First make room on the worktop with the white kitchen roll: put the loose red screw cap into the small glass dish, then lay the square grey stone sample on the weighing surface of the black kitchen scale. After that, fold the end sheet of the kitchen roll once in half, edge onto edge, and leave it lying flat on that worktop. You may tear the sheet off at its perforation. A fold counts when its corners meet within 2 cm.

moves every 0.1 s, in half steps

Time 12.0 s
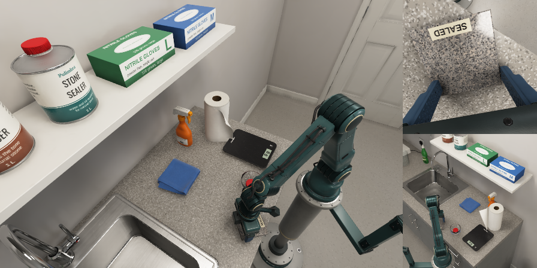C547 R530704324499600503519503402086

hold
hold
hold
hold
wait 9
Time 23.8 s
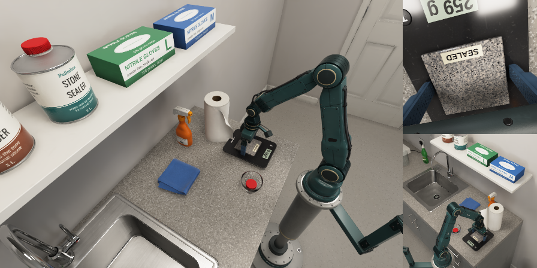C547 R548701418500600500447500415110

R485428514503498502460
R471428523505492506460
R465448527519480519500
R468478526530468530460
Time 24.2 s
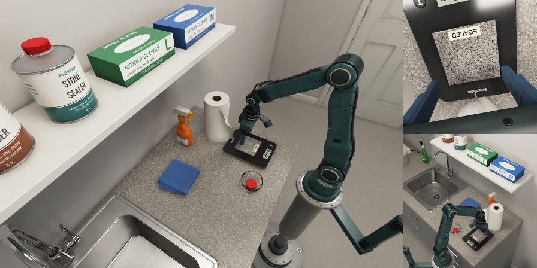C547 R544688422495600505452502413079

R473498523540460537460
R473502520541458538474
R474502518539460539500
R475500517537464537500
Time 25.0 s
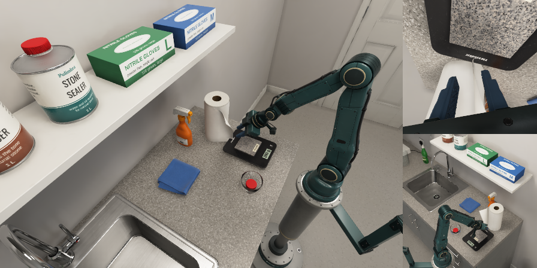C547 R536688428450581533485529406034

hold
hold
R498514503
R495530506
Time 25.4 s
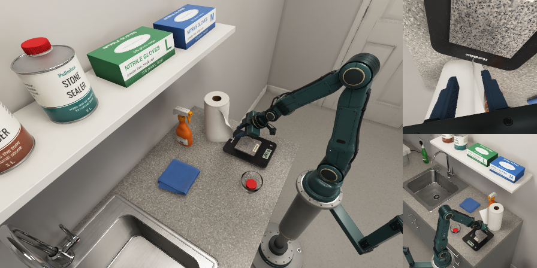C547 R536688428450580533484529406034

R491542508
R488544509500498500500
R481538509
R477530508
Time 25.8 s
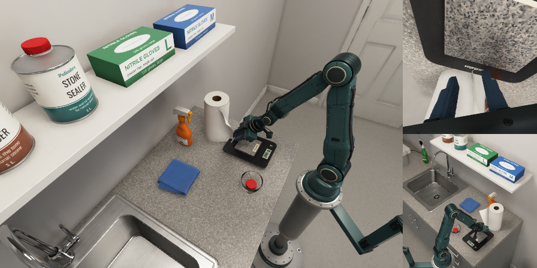C547 R534696430450580533485529406034

R473518503
R474510501
R484504498
R488504499500500500466
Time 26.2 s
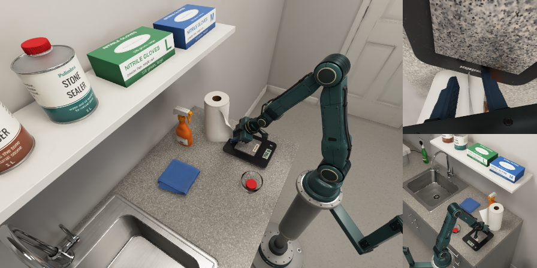C547 R530698430450580532486529405033

hold
hold
hold
hold
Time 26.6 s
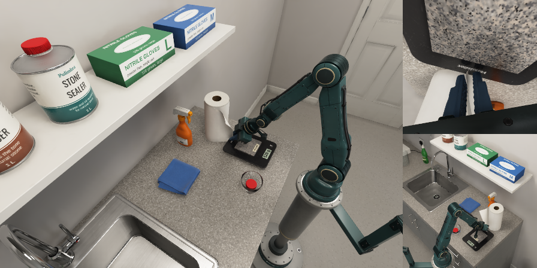C547 R529699430450580533485529405002

hold
hold
hold
hold
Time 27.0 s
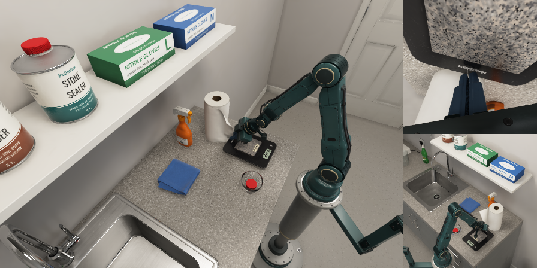C547 R529699430450580533485529406002

hold
hold
R489500502
R474500501
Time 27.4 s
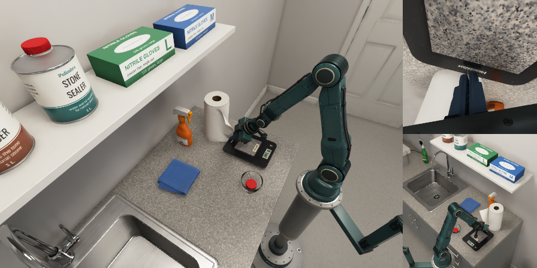C547 R528699430450580533485529406002

R464500501
R461498499
R460496493
R460496487
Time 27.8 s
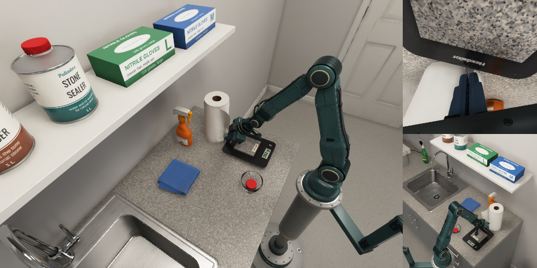C547 R522699430450580533485529406002

R469494477
R476490475500500500514
R487490480
hold
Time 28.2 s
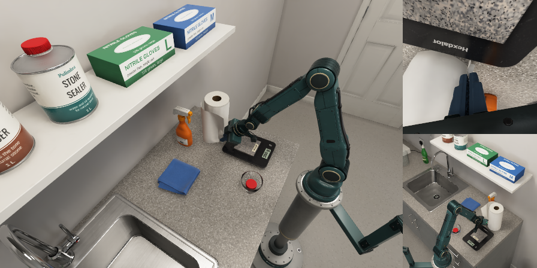C547 R517697426450580533485529406002

hold
hold
hold
hold
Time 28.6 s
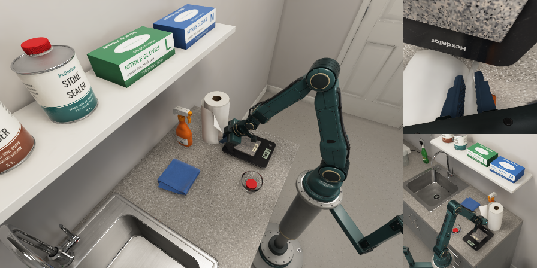C547 R517697426450580533485529406016

hold
hold
hold
hold
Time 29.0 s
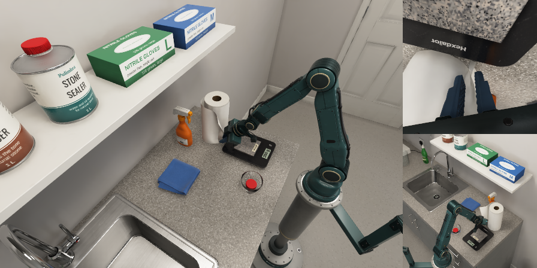C547 R517697426450580533485529406016

hold
hold
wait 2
R519492501
R539482501499504502484
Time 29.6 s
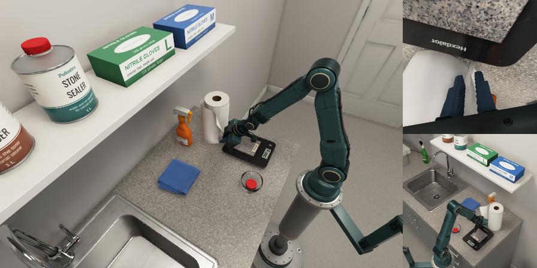C547 R517697426450580533486529405016

R553466502492518504500
R550456500481534509500
R542440501469558515500
R533432499460576520500
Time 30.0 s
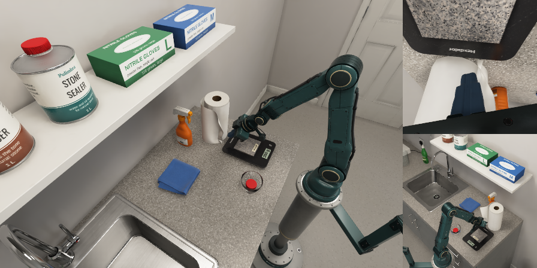C547 R527689426452581534465518408000

R528422499453590523500
R527422497449594525500
R526420499449596525500
R526420499447598525500
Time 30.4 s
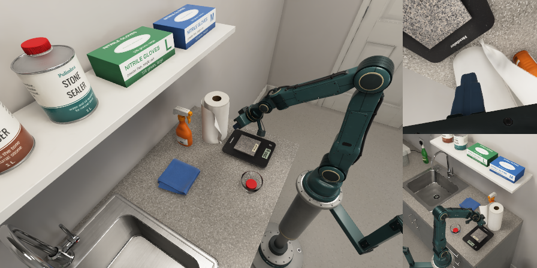C547 R532674425460585534419484444000

R519424501448598524500
R509428504449598525500
R499438512452596524500
R491444516454598525500
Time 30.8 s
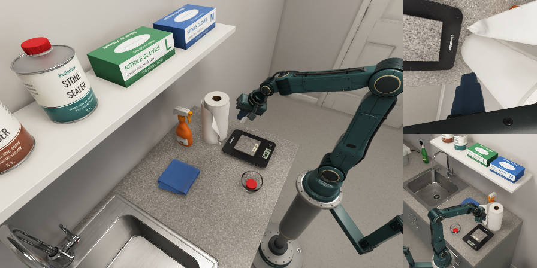C547 R535660426465589529409461512000

R480452520457598525500
R472458524458600523500
R467464528461598523500
R461468533461598523500
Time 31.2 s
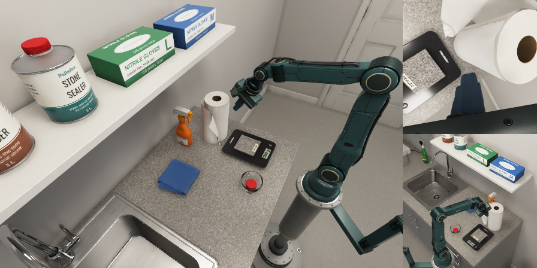C547 R530652431469591525444461573000

R458470533462596524500
R455472534463594523500
R456474532463592523500
R452478534466584519500
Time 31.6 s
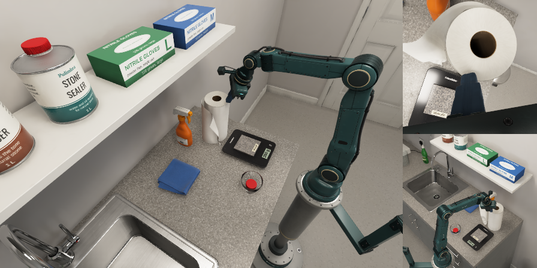C547 R522646437469593522505478598000

R451484536470574517500
R451496533480548513500
R461504526492522507500
R475506514
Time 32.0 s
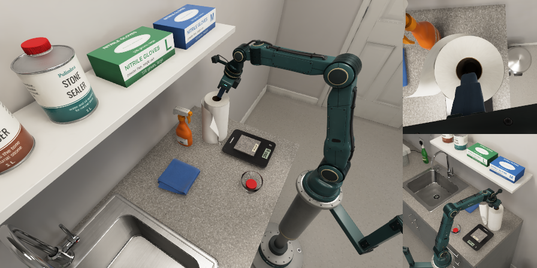C547 R513645444468593520540494592000

R488504506
hold
hold
hold
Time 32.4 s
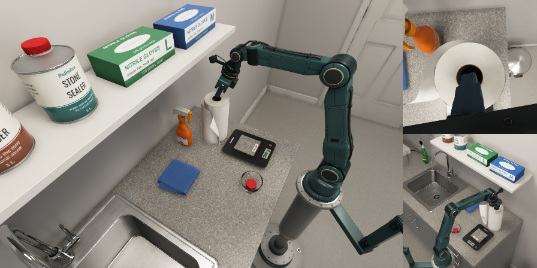C547 R512645444468593520540494592000

R500516500493500490500
R497532500487500480500
R496544499481500471500
R498544499481500469500
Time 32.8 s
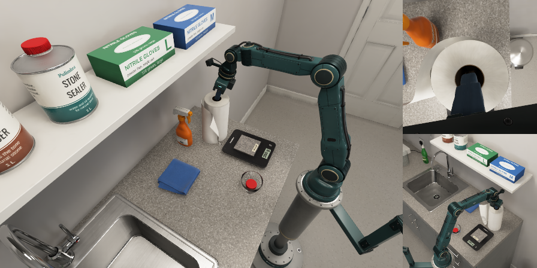C547 R511650444478597513539496592000

R500544500481500469500
R500542500484500471500
R498538499488500479500
R498534499492500484526
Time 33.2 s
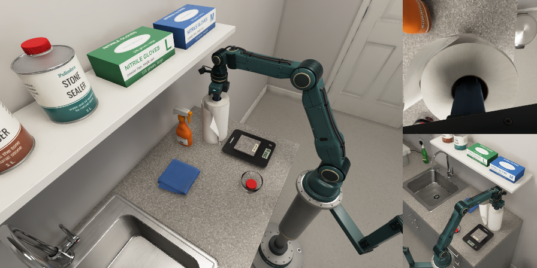C547 R511658444496600502539499592000

hold
R500510500498500496500
hold
hold
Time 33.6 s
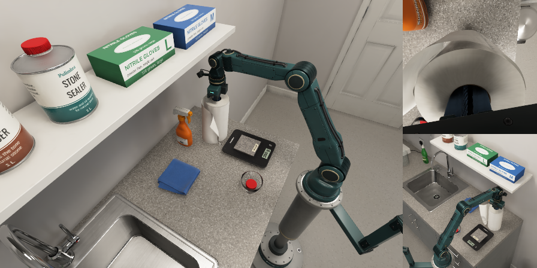C547 R511661444500600500539500592009

hold
hold
hold
hold
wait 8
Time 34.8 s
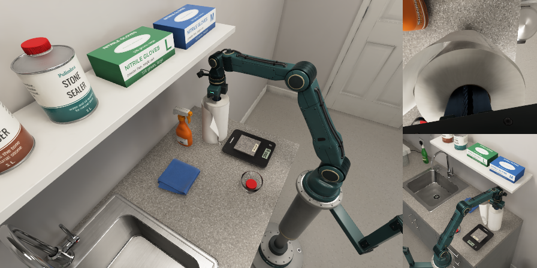C547 R511661444500600500539500592009

hold
hold
hold
hold
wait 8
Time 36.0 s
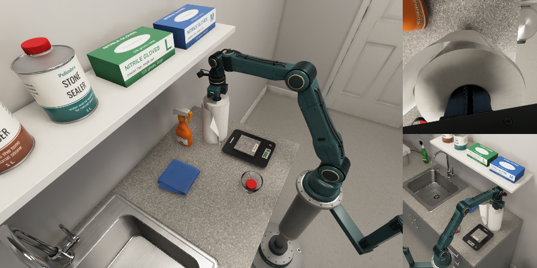C547 R511661444500600500539500592009

hold
hold
hold
hold
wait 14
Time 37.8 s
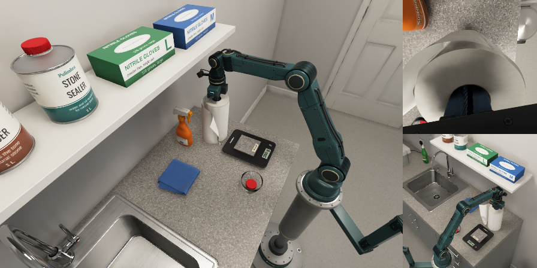C547 R511661444500600500539500592009

hold
hold
hold
hold
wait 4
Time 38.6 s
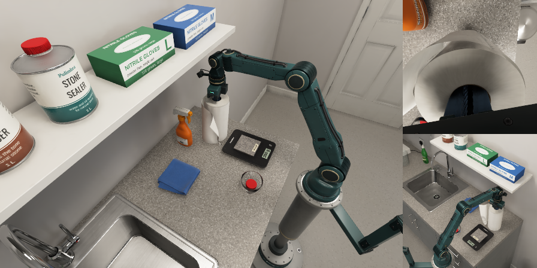C547 R511661444500600500539500592009

hold
hold
R502496497502500501500
R508492493503500502500
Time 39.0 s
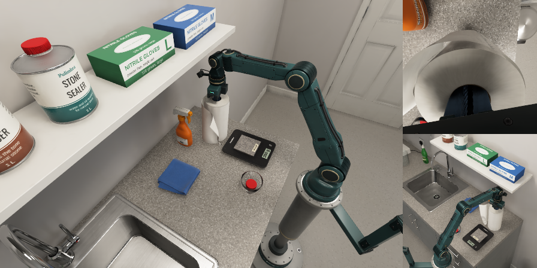C547 R511661444500600500539500592009

R512488487506500505500
R516486482507500508500
R519484477508500509500
R522482477510500510500
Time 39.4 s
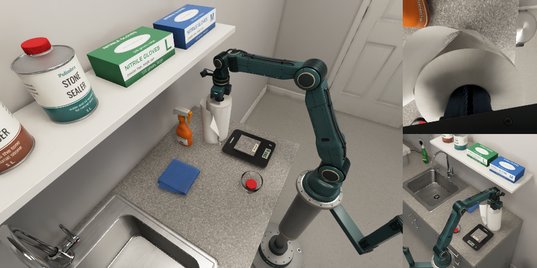C547 R514658441496600505539497592009

R522480477512500511500
R521478478515500514500
R519474481520498517500
R516472485525498521500
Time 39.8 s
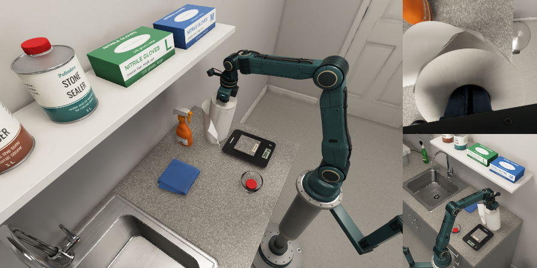C547 R518654437487598515539491592009

R514468488529496524500
R513466490534494528500
R508464496539492529500
R503466500539490529500
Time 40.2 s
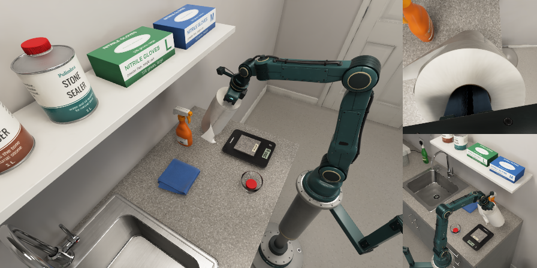C547 R520648435470589535539478590009

R498468506539486521500
R493472510541480515500
R489474514547472507500
R489476514553464499500
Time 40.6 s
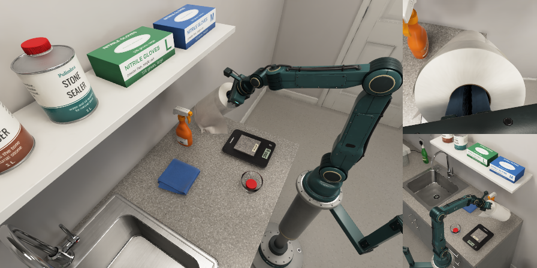C547 R519643437455572553531457585007

R491476516562458491500
R491476516567456483500
R489476514571456475500
R490476513573456469500
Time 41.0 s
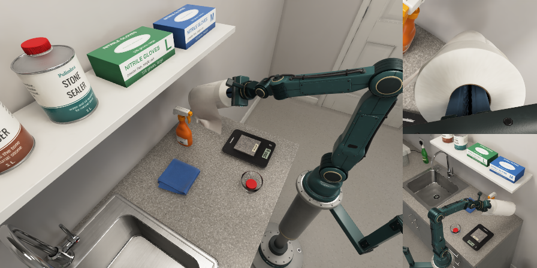C547 R517639440445552565502423564007

R492476511575460466500
R492474511575464463500
R490472510578468458500
R490472510579472454500
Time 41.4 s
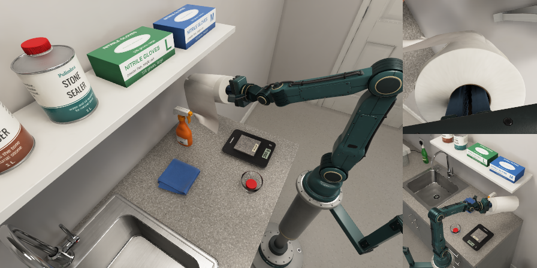C547 R516634442438533571469406516007

R491470508582474449500
R491470508584476443500
R491468508587480440500
R491470508586484437500
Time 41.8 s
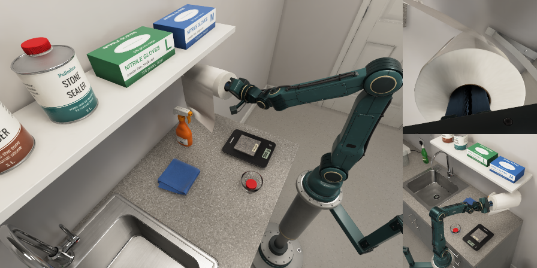C547 R514628444435516575439430463007

R492474507582488436500
R495478506578490438500
R498482506571494441500
R501484508570496442500
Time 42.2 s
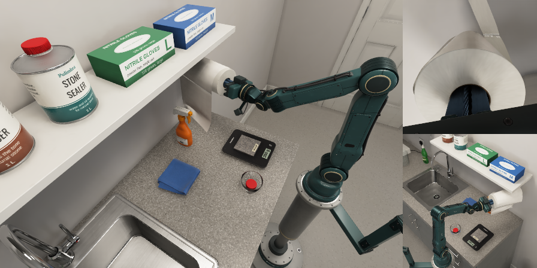C547 R513624445434505575425487435007

R503488510561498448500
R506492509553498452500
R505494506540500460500
R502494504530500470500
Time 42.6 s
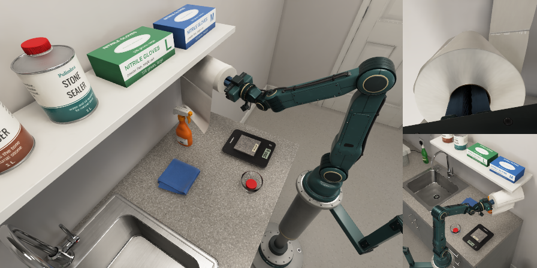C547 R514622446434501575429534438007

R500496503517500483500
hold
hold
hold
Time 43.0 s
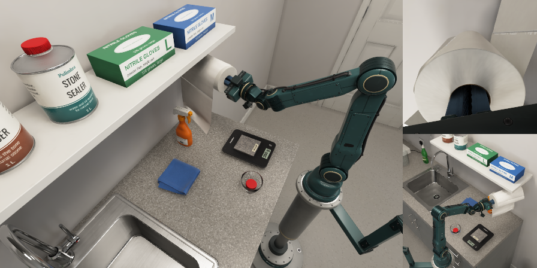C547 R514622447434500575433544441007

hold
hold
hold
hold
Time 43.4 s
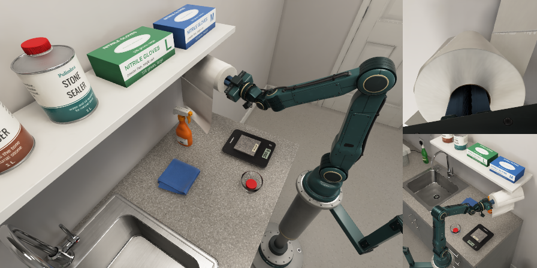C547 R514622447434500575433544441007

hold
hold
hold
hold
hold
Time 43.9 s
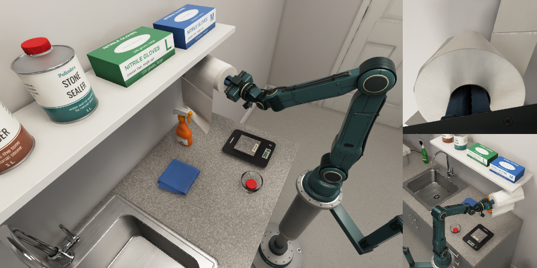C547 R514622447434500575432544441007

hold
hold
hold
hold
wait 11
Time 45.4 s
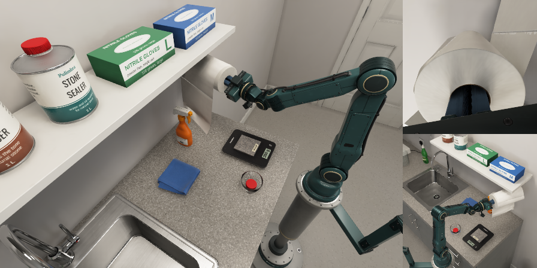C547 R514622447434500575432544441007

hold
hold
hold
hold
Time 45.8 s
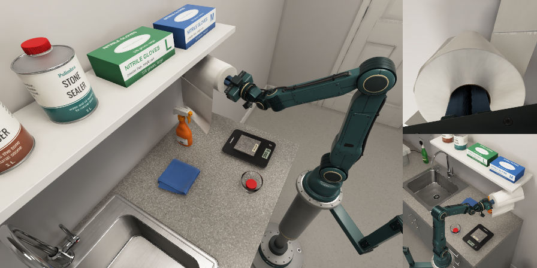C547 R514622447434500575432544441007

hold
hold
hold
hold
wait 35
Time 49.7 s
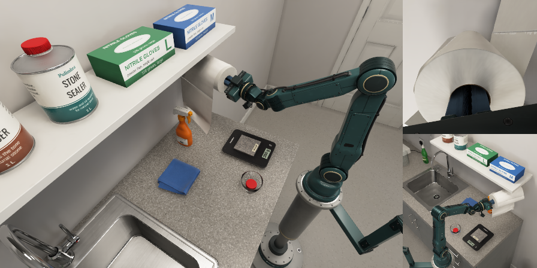C547 R514622447434500575432544441007

hold
hold
hold
hold
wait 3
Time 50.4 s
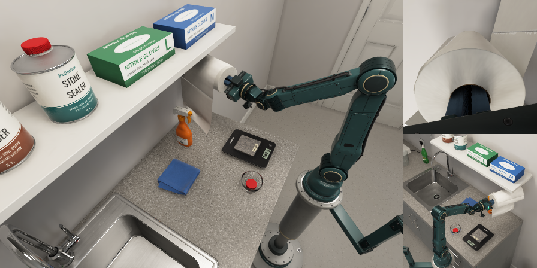C547 R514622447434500575432544441007

hold
hold
hold
hold
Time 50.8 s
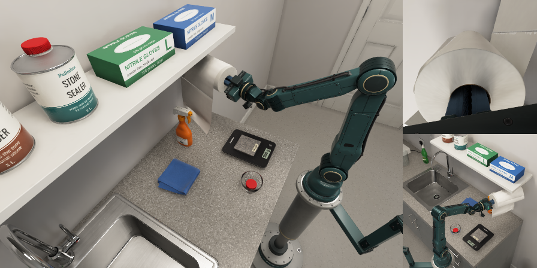C547 R514622447434500575432544441007

R512504507498500499500
R522510514497500498500
R531514518496500495500
R531514518496500495500
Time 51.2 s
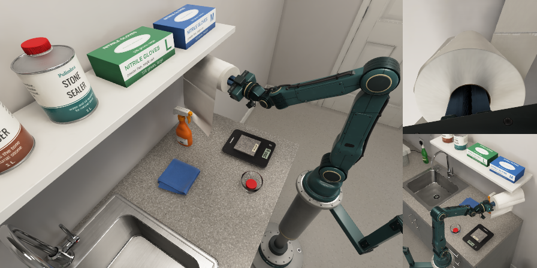C547 R518624449434504575434544440007

R531516518494500495500
R531516518494500495500
R531514518495500496500
R529512519496500495500
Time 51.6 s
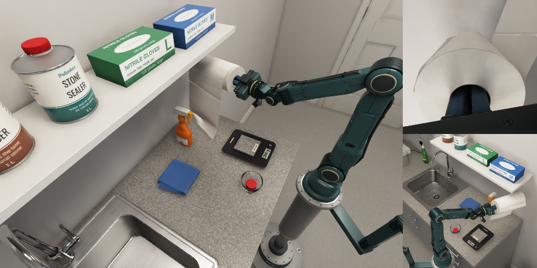C547 R524627452434509575435544438007

R519510511
R508504506
hold
hold
